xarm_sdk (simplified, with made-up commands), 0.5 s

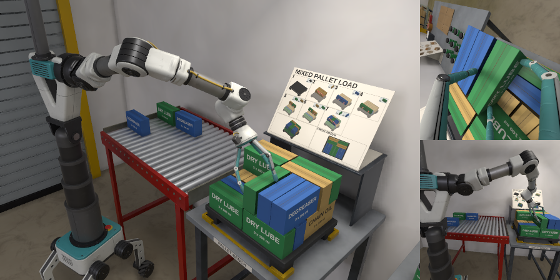R 123 -937 1021, -13 -63 -77, 26 73 -64, 132, tips 0 -42 204, 76 44 199, -77 44 199. Base. Camera -793 -1290 1674, 75 48 -46, 54 -84 0
arm.set_servo_cartesian([123.1, -936.7, 1020.9, -140.4, 3.9, 163.3])
arm.set_gripper_position(642)
arm.move_thumb(0.0, -41.7, 203.7)
arm.move_index(75.7, 44.1, 199.3)
arm.move_middle(-76.5, 43.7, 199.4)
base.move(0.0, 0.0, 0.0)

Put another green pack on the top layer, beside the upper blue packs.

arm.set_servo_cartesian([124.0, -933.3, 1024.0, -140.3, 3.9, 163.3])
arm.set_gripper_position(623)
arm.move_thumb(0.0, -41.5, 203.7)
arm.move_index(74.8, 40.3, 200.7)
arm.move_middle(-74.5, 42.2, 200.4)
base.move(0.0, -0.1, 0.0)
